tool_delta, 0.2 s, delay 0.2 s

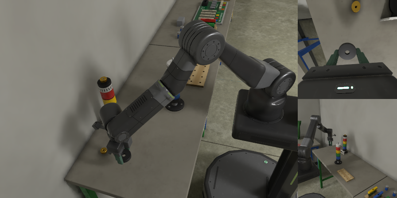R -183 821 559, 0 100 0, 33 0 94, 56. Base. Camera 911, -7 69 72, 99 10 0

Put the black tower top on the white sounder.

R485561442500500500490 B500500500
